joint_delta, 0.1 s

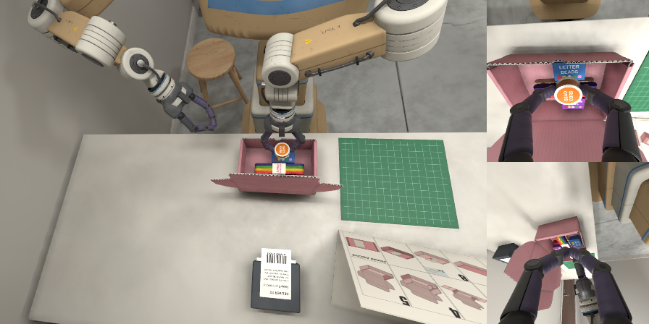R joints 63 59 -64 129 -66 -7 -7, 342 -187 970, 19 52 -83, -94 35 1, 0, tips 0 -4 146, 0 7 147. L joints 90 -11 -109 84 -72 -11 95, 372 9 887, 21 0 -98, -1 100 0, 37, tips 0 28 145, 0 -26 146. Torso joints 550. Base. Camera 659 20 1573, -33 -16 -93, -8 99 -15

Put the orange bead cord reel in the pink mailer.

R500501500500500500499500t500511494i500481491 L488500491492510492492486t500487496i500519495 B500500500
